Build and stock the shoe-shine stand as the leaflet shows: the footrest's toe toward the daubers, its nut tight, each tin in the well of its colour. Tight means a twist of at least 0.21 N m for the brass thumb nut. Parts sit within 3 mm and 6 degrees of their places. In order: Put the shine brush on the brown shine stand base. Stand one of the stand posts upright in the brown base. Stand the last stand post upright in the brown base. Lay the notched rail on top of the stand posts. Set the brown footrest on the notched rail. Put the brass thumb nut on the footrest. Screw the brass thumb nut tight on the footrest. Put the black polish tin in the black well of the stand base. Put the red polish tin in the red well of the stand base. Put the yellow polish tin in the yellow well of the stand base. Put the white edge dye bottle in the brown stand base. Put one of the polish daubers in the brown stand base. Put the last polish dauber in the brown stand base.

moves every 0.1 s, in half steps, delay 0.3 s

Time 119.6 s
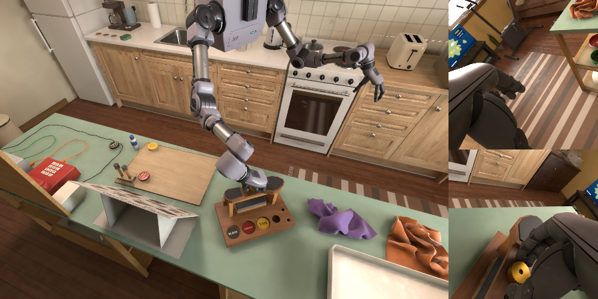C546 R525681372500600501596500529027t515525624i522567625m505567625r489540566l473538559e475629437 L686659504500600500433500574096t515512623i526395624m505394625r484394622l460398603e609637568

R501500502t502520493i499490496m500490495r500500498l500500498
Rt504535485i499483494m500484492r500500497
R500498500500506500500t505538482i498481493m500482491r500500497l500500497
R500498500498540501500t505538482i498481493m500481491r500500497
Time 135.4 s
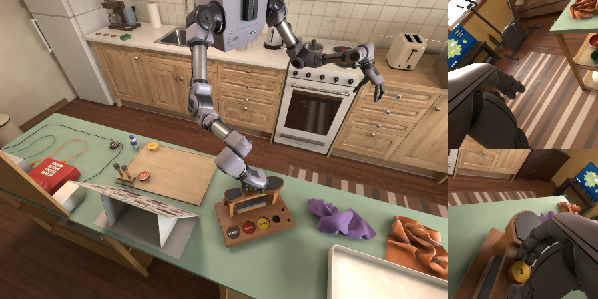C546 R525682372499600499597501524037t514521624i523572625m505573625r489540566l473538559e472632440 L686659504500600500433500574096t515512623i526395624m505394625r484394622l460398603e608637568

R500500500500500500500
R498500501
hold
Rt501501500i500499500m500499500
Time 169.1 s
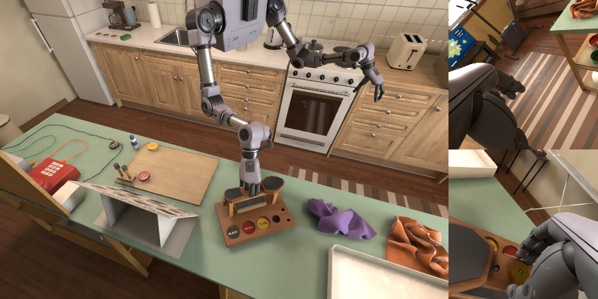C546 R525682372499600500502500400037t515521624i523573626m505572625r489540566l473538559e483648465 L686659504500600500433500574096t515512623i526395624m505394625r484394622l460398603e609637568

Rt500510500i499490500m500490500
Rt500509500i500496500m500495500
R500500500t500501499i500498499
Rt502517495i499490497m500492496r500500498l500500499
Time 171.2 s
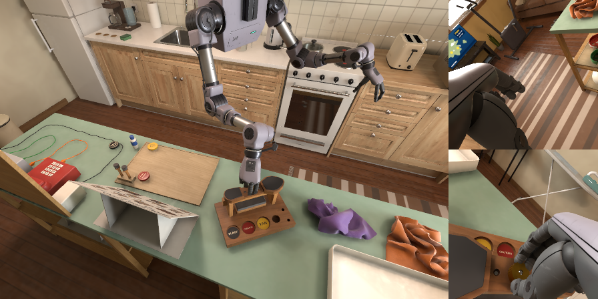C546 R525682372500600500483500401019t512529624i522563626m505563625r488543556l472540551e487647465 L686659504500600500433500574096t515512623i526395624m505394625r484394622l460398603e609637568

R500498500500520500500t509533486
R500500500500516500500
R500500500501512502500
R500500500501508502500t510532487m500485493
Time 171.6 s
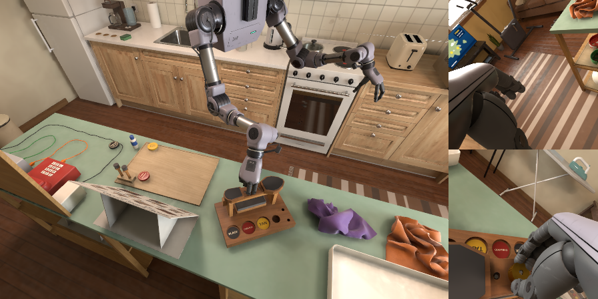C546 R525682372500600500468500405018t512529624i522562625m505562625r488543556l472540551e491646465 L686659504500600500433500574096t515512623i526395624m505394625r484394622l460398603e608637568

R501500502500508500500
R500500500500508500500
R500500500500508500500t510531487i499483494
R500500500500508500500
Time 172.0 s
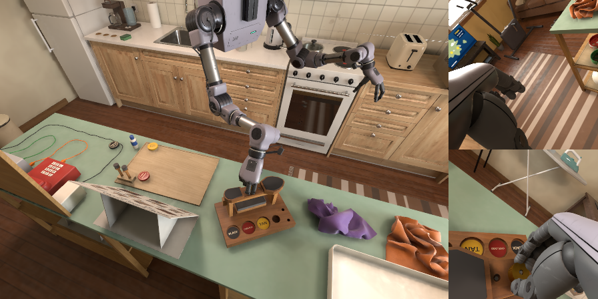C546 R525682372500600500463500407019t512529624i522562625m505562625r488543556l472540551e492645464 L686659504500600500433500574096t515512623i526395624m505394625r484394622l460398603e608637568

R501500502500508500500i499484494m500486494
R501500502500508500500t509530488
R500500500500508500500
R500500500500508500500
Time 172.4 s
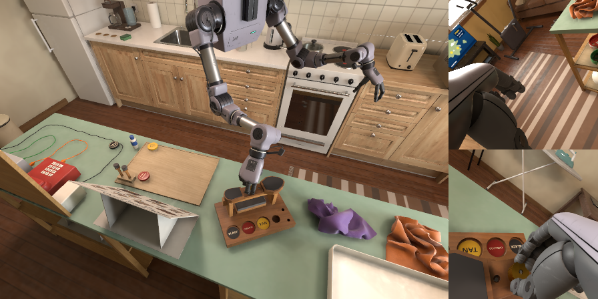C546 R525682372500600500457500410019t513529624i522563625m505562625r488543556l472540551e494645464 L686659504500600500433500574096t515512623i526395624m505394625r484394622l460398603e609637568

R500500500500508500500
R500500500500508500500
R500500500500500500500
hold
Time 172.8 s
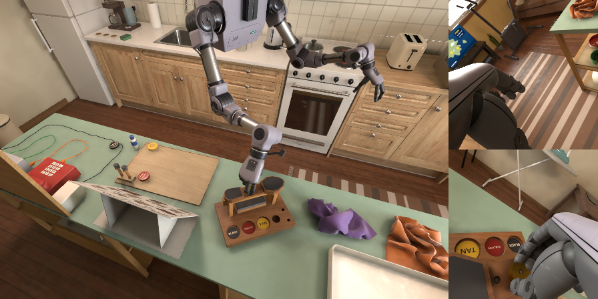C546 R525682372500600500453500412019t513529624i522563625m505562625r488543556l472540551e495645464 L686659504500600500433500574096t515512623i526395624m505394625r484394622l460398603e609637568

Rt510530488
hold
hold
Rt509527490i499485495m500488495
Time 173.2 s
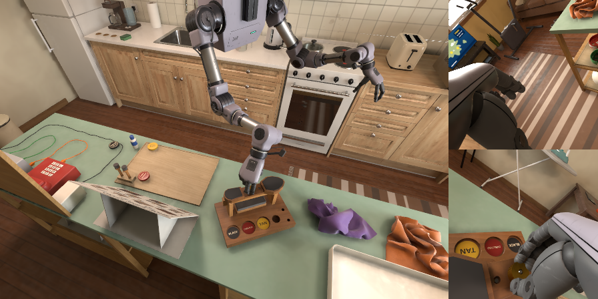C546 R525682372500600500454500411019t514529624i522563625m505562625r488543556l472540551e494645464 L686659504500600500433500574096t515512623i526395624m505394625r484394622l460398603e609637568

Rt504513497i499493498m500494498
Rt499500500i500501500m500500501
Rt500499500m500501500
hold
Rt501500500i500501500m500501499
Rt501499500i500502500m500502500
Rt501495500i501505500m500505500r500499502l500499501
Rt501493500i501507500m500508500r500499505l500499504
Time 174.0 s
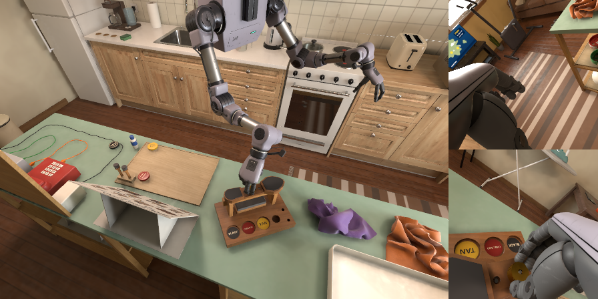C546 R525682372500600500453500412024t513527624i522566626m505565626r488543556l472540551e495645464 L686659504500600500433500574096t515512623i526395624m505394625r484394622l460398603e609637568

Rt501495500m500506500r500497506l501498505
Rt501498500i500502500r500498506l500499505
Rr500499505l500499504
Rl500500503
Rr500500502
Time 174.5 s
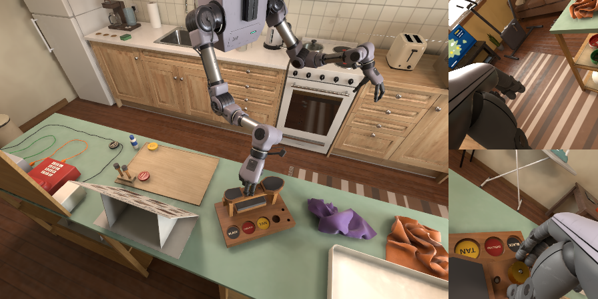C546 R525682372500600500453500412037t514521625i523573626m505572626r489540561l473538556e495645464 L686659504500600500433500574096t515512623i526395624m505394625r484394622l460398603e609637568

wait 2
R501500502t500503500i500496500m500497500
Rt500507500i499493500m500493500
Rt500509500i499490500m500490500
Rt500511500m500494500
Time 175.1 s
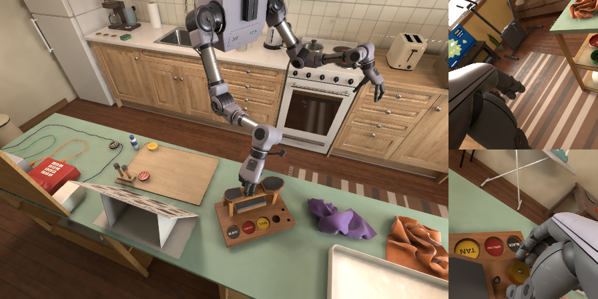C546 R525682372500600500453500412037t515521625i523572626m505572626r489540566l473538559e495645464 L686659504500600500433500574096t515512623i526395624m505394625r484394622l460398603e609637568

Rt500505500i500498499m500497499
Rt501510497i499492497m500494497
Rt503525491i499484495m500486494r500500497l500500498
Rt505536483i498477492m500481491
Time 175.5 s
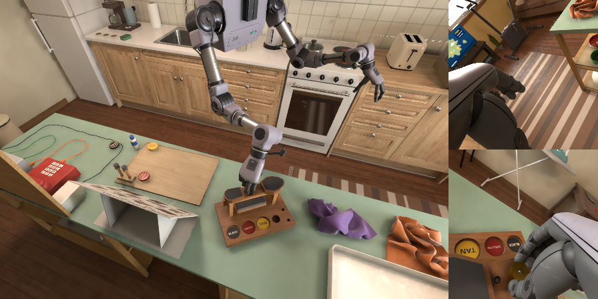C546 R525681372500600500453500412022t515528625i522565626m505565626r489540566l473538559e495645464 L686659504500600500433500574096t515512623i526395624m505394625r484394622l460398603e609637568

Rt505533485i498480493m500483492r500500497l500500497
Rt504527489i499483494m500487494r500500497
Rt505526490l500500498
Rt505525490i499484494r500500497l500500498
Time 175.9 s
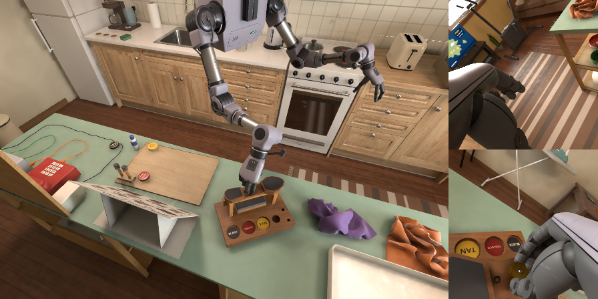C546 R525682372500600500453500412019t514530624i522564626m505563625r489540563l473538557e495645464 L686659504500600500433500574096t515512623i526395624m505394625r484394622l460398603e609637568

Rt504524491i499484495m500488495r500501497l500500498
Rt505527489i499483494m500487494l500501498
R500498500500502500500t505530487i499482493m500486493r500501498l500501498
R500498500500510500500t506533485i498480492m500484492r500501498l500501498
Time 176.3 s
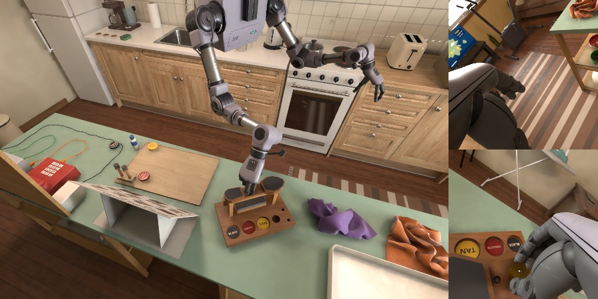C546 R525682372500600500453500412019t514530624i522564626m505563625r489540560l473538555e495645464 L686659504500600500433500574096t515512623i526395624m505394625r484394622l460398603e609637568

R500498500500518500500t506534484l500501498
R500498500500520500500t507536484i498479492m500483492r500501499
R500500500500520500500r500501499l500501499
R500498500500522500500t508535484i498480492
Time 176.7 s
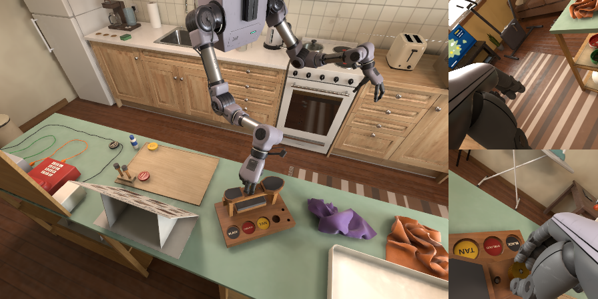C546 R525682372500600500448500415019t513530624i522563625m505563625r488542556l472539552e496644463 L686659504500600500433500574096t515512623i526395624m505394625r484394622l460398603e609637568

R500500500502520499500t509534485i498481493m500484493
R500500500502516499500t510533486i499482493
R500500500501510502500
R500500500501508502500t510532487i499484494m500484493
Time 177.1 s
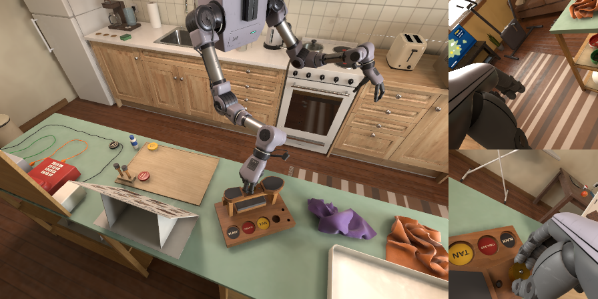C546 R525682372500600500437500422019t511530624i522562625m505563625r488543556l472540551e498643462 L686659504500600500433500574096t515512623i526395624m505394625r484394622l460398603e609637568

R498500501500508500500t510531487m500485493
R498500501500508500500t507528489i499487496m500486494
R500500500500510500500t506530487i499486495m500485493
R500500500500514500500t505532486i499485495m500484493
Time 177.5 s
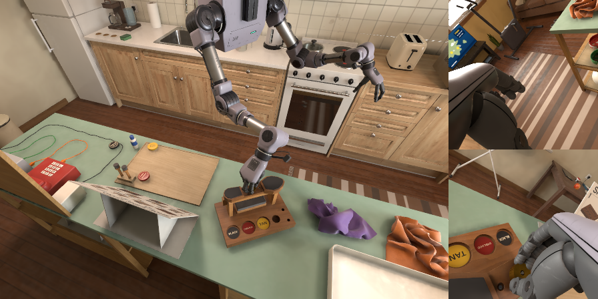C546 R525681372500600500432500427018t515530624i522561625m505563625r488543556l472540551e500641460 L686659504500600500433500574096t515512623i526395624m505394625r484394622l460398603e608637568

R500500500500516500500
R501500502500514500500
R498500501502510499500t507531487i499486495
R498500501502508499500
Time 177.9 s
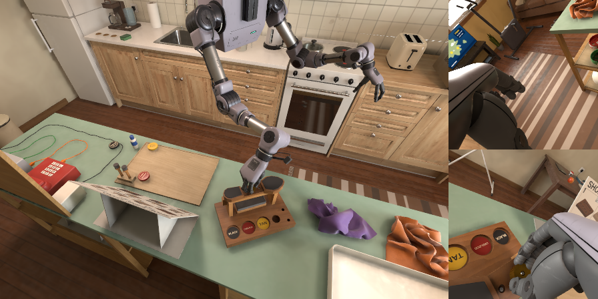C546 R525681372500600500427500432017t514530624i522560625m505564625r488543556l472540551e501640460 L686659504500600500433500574096t515512623i526395624m505394625r484394622l460398603e608637568

R498500501500508500500t507529488i499488495m500484493
R501500502500508500500
R500502500500508500500
R500500500500508500500
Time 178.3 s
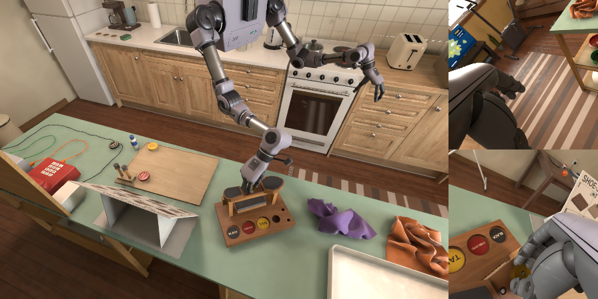C546 R525681372500600500422500437017t514530624i522560625m505564625r488543556l472540551e503639458 L686659504500600500433500574096t515512623i526395624m505394625r484394622l460398603e609637568

R498500501500508500500t508530488
R498500501500508500500
R498500501502508499500
R500500500502510499500
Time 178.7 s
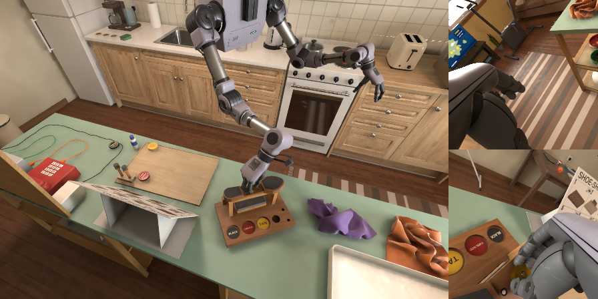C546 R525681372500600499419500441017t513530624i522560625m505564626r488543556l472540551e504638458 L686659504500600500433500574096t515512623i526395624m505394625r484394622l460398603e609637568

R500500500500510500500t509531487m500483492
R500500500500498500500
hold
R498500501
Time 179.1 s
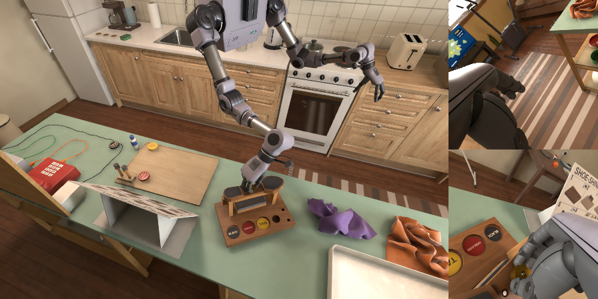C546 R525681372500600500416500446017t513530624i522560625m505564626r488543556l472540551e505637456 L686659504500600500433500574096t515512623i526395624m505394625r484394622l460398603e609637568

hold
hold
R498494501500462500500t506524491i499491497m500487494
R500488503500420500500t502508498i500497499m500495498
R497496502500398500500t499500500i500500499m500501500
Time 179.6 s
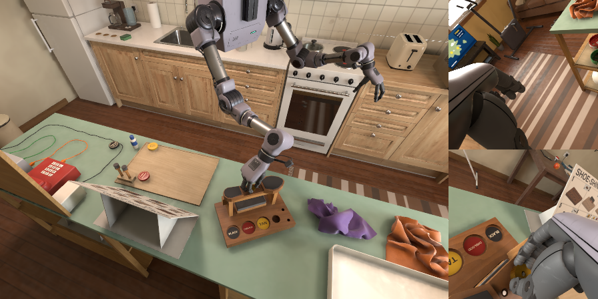C546 R525681372500600500418500443017t514530624i522560625m505564625r488543556l472540551e504638457 L686659504500600500433500574096t515512623i526395624m505394625r484394622l460398603e609637568

R500504497498404501500t497499500i500499500
R500506497497436500500i500500499m500502501
R498504501499474498500t497499499i500501500m500501500
Rt498497499i500504500m500503500
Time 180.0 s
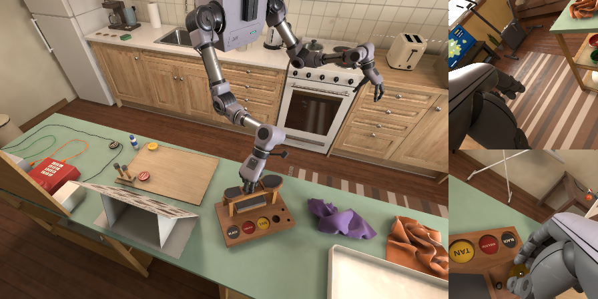C546 R525681372500600501458501409020t518528624i522561624m505565625r488543556l472540551e492646465 L686659504500600500433500574096t515512623i526395624m505394625r484394622l460398603e609637568

Rt499494500i501508501m500507500r500499503l500499502
Rt500493500i501512500m500509499r500498506l501498505
Rt500496500i501510500m500505499r500498507l501498506
Rt500499500i500503500m500500499r500499506l500499505
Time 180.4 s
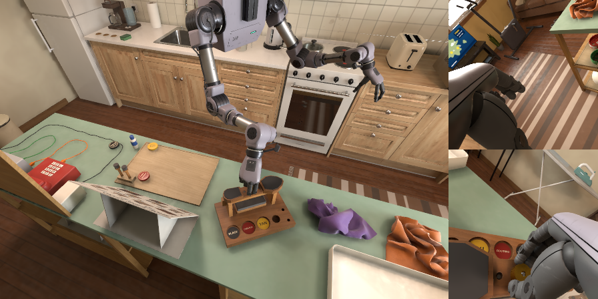C546 R525681372500600500477500403024t515527624i522563625m505567626r488543556l472540551e489647465 L686659504500600500433500574096t515512623i526395624m505394625r484394622l460398603e609637568

Rt500504501i500497501m500497501r500500505l500500504
Rt500507501i499493501m500494501r500500503
Rt500510500i499491500m500492500
Rm500490500
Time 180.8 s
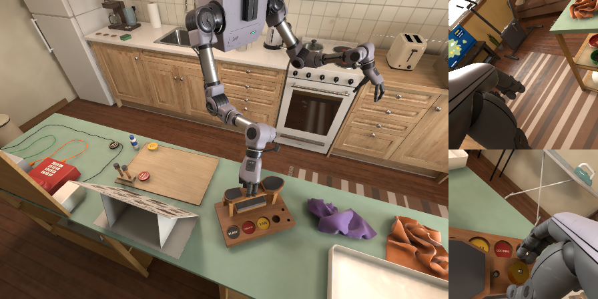C546 R525682372500600500477500403038t515521624i523574625m505574625r489540564l473538558e489647465 L686659504500600500433500574096t515512623i526395624m505394625r484394622l460398603e609637568

Ri499493500m500495500
Rt501502499i500497499m500499499
Rt502519494i499490497m500493496r500500498l500500499
Rt504533486i499484494m500485493r500500497l500500497
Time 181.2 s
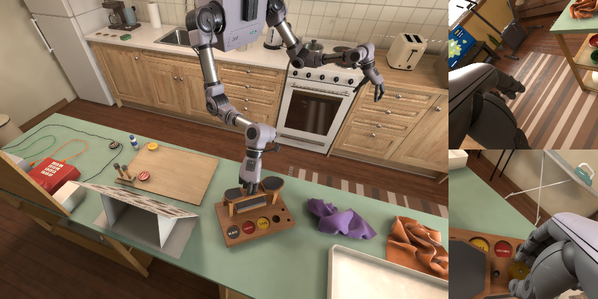C546 R525682372500600500477500403023t514528625i522566626m505565626r489540566l473538559e489647465 L686659504500600500433500574096t515512623i526395624m505394625r484394622l460398603e609637568

Rt505540480i498479491m500482491r500500497
R500498500t505538481r500500497l500500498
Rt506538481i498478491m500481491r500500497l500500498
Rr500500497l500500498
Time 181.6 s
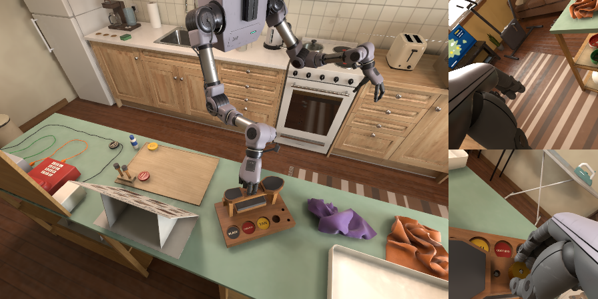C546 R525682372500600500477500403019t514531624i522565625m505564625r489540564l473538557e489647465 L686659504500600500433500574096t515512623i526395624m505394625r484394622l460398603e609637568

Rr500500497l500500498
hold
R500498500500502500500r500501497l500501498
R500498500500510500500
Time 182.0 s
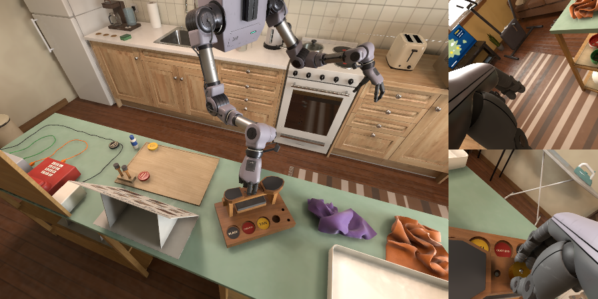C546 R525682372500600500477500403018t514531624i522564625m505564625r489540560l473538555e489647466 L686659504500600500433500574096t515512623i526395624m505394625r484394622l460398603e609637568

R500498500500516500500
R500498500500520500500i498479492r500501499l500501498
R499498498500522500500
R499500498501522502500
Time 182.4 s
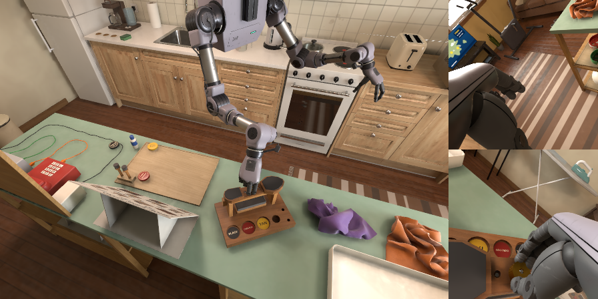C546 R525682372500600500472500404018t513531624i522564625m505564625r488541557l473539553e489647466 L686659504500600500433500574096t515512623i526395624m505394625r484394622l460398603e609637568

R500500500501520502500t510537482r500501500
R500500500500520500500
R498500501500520500500
R500498500500516500500t511536483i498480493m500482492l500501500
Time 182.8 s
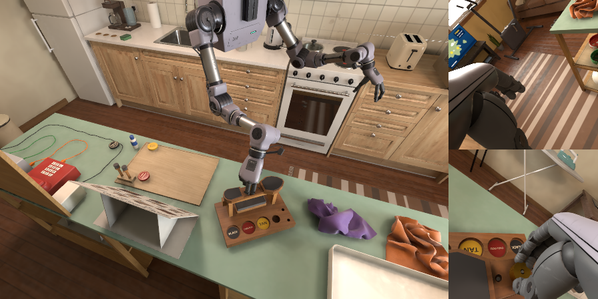C546 R525682372500600500457500410018t510531623i522564625m505565625r488542556l472540551e494645464 L686659504500600500433500574096t515512623i526395624m505394625r484394622l460398603e608637568

R500498500500510500500
R500500500500508500500t512535484i498481493
R500500500501508502500t513534485
R500500500503508500500t513533485i498482493m500483492
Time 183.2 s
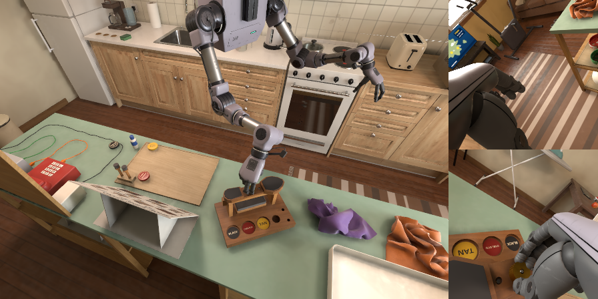C546 R525682372500600499448500414018t510531623i522564625m505564625r488543556l472540551e495644463 L686659504500600500433500574096t515512623i526395624m505394625r484394622l460398603e608637568

R498500501502508499500m500484493
R498500501500508500500
R500500500500508500500
R500500500500498500500
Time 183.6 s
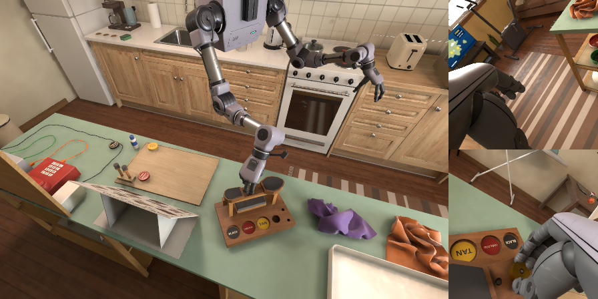C546 R525682372500600500444500417018t511531624i522564625m505564625r488543556l472541551e497643463 L686659504500600500433500574096t515512623i526395624m505394625r484394622l460398603e609637568

Rt513533485
hold
hold
hold
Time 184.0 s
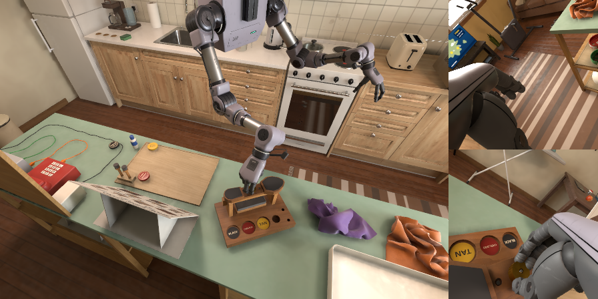C546 R525682372500600500444500417018t512531624i522564625m505563625r488543556l472541551e497644463 L686659504500600500433500574096t515512623i526395624m505394625r484394622l460398603e609637568

Rt509524492i499487496m500490496
Rt503507498i500496499m500497499
Rt500499500i500501500m500501500
hold
Rm500501500
Rt501500500i500501500m500501500
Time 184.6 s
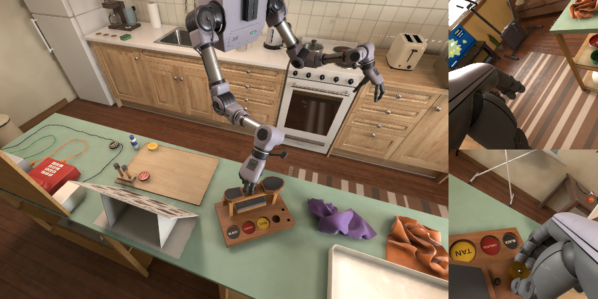C546 R525682372500600500444500417021t512529624i522565626m505564625r488543556l472541551e497644463 L686659504500600500433500574096t515512623i526395624m505394625r484394622l460398603e609637568

Rt501497500i500503500m500503500
Rt502492500i501507500m500507500r500499503l500499503
Rt502491500i501507500m500508500r500498506l500499504
Rt502495500i500503500m500504500r500497507l500499504
Rt501499500r500499505l500499504
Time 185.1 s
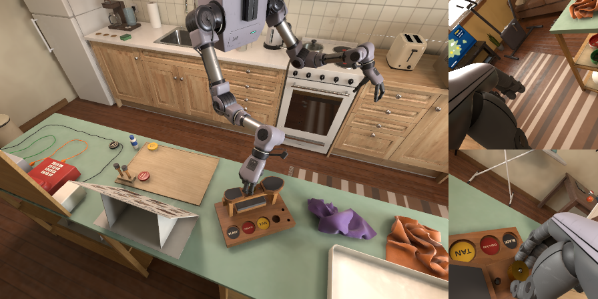C546 R525682372500600500444500417029t513525624i522570626m505569625r488543557l472540552e497643463 L686659504500600500433500574096t515512623i526395624m505394625r484394622l460398603e609637568

Rr500500504l500499504
R500496500l500499503
R497478502500498500500l500499502
R490462507500490500500
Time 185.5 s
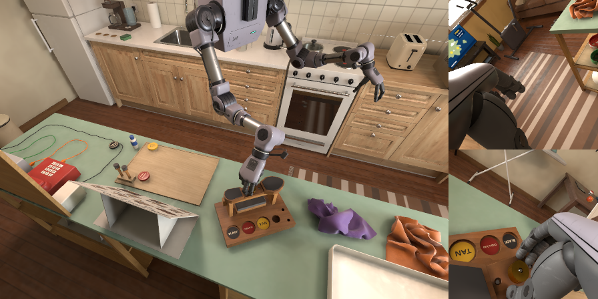C546 R525682372500600500444500417038t515521624i523573626m505573625r489540564l473539557e497643463 L686659504500600500433500574096t515512623i526395624m505394625r484394622l460398603e609637568

R476462518500474500500
R462474530500460500500
R451482538500448500500
R445490540502440499500
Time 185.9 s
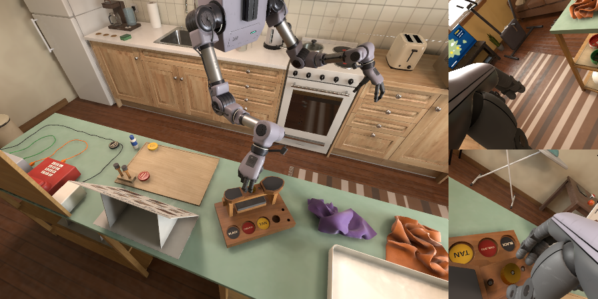C546 R523676374500600500451500413037t515521624i523573626m505573625r489541566l473538559e493645464 L686659504500600500433500574096t515512623i526395624m505394625r484394622l460398603e609637568

R442506542502436499500
R443524544500436500500
R447540543500440500500
R451550541502442499500
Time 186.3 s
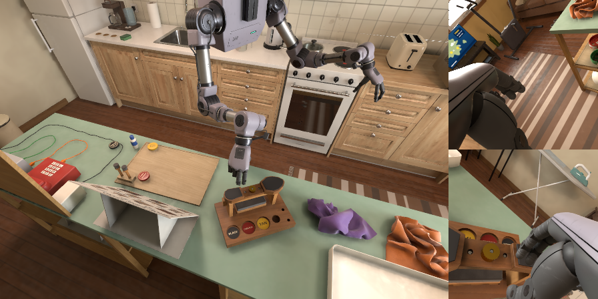C546 R514673381500600500484500401037t515521624i523573626m505573625r489541566l473538559e478650470 L686659504500600500433500574096t515512623i526395624m505394625r484394622l460398603e609637568

R454548536502448499500
R457544533502454499500
R464538529500462497500
R469532522500468497500
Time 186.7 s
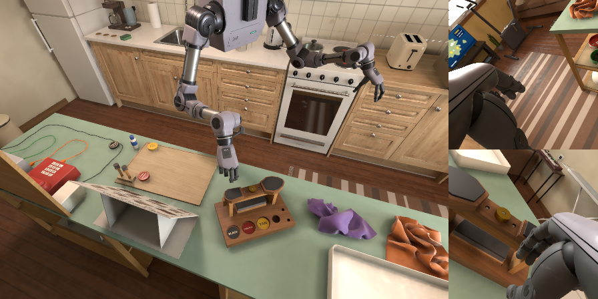C546 R503681390500600500527500404037t515521624i523573626m505573625r489541566l473538559e449648476 L686659504500600500433500574096t515512623i526395624m505394625r484394622l460398603e609637568

R481518511502482499500
R492508503
hold
hold
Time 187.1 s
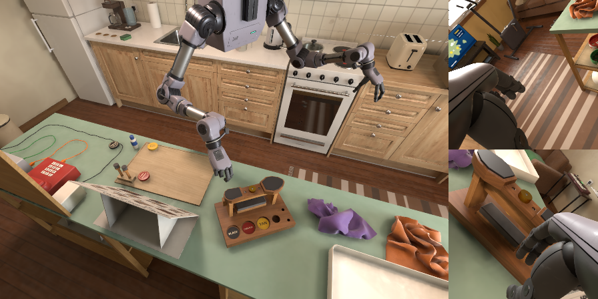C546 R496689395500600500552500414037t515521624i523573626m505573625r489541566l473538559e428639477 L686659504500600500433500574096t515512623i526395624m505394625r484394622l460398603e609637568

B500500499
B498498494
B495494484
B492489472
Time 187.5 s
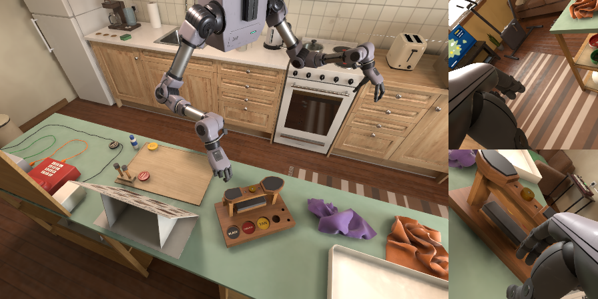C546 R496689395500600500552500414037t515521624i523573626m505573625r489541566l473538559e428639477 L686659504500600500433500574096t515512623i526395624m505394625r484394622l460398603e609637568

B489485461
B486482451
B483479441
B481477435
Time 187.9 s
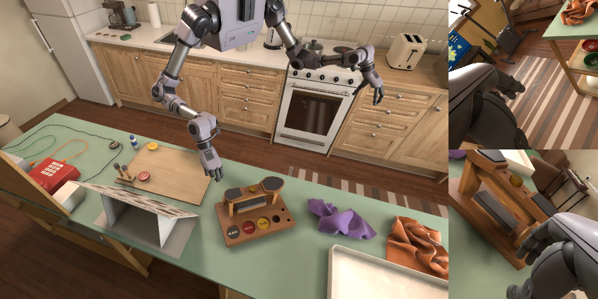C546 R484689396500600500547500412037t515521624i523573626m505573625r489541566l473538559e423639480 L680659494500600500437500578096t515512623i526395624m505394625r484394622l460398603e607637564

B478474427
B477472422
B476471418
B475470417
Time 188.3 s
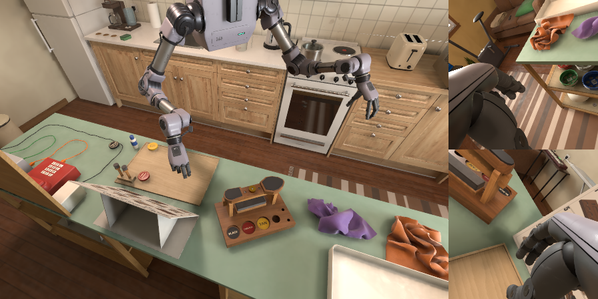C546 R442689403501600500528500404037t515521624i523573626m505573625r489541566l473538559e397639499 L653659461500600500454500589096t515512623i526395624m505394625r484394622l460398603e595637542

B474470416
B475470417
B477473423
B479474427
